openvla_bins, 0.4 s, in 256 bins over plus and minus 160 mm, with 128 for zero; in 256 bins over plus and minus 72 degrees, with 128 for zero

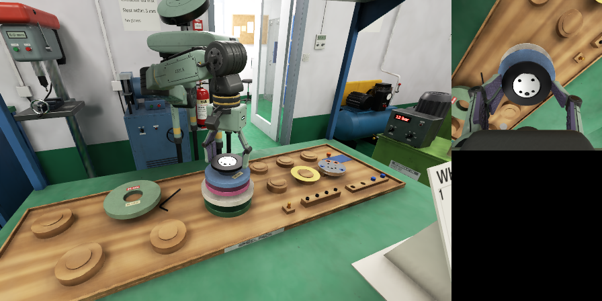R 5 24 545, 2 89 46, 90 19 -40, 89. Base. Camera 418, -1 -89 -45

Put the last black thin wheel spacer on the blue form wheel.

128 129 130 128 128 128 168 128 128 128
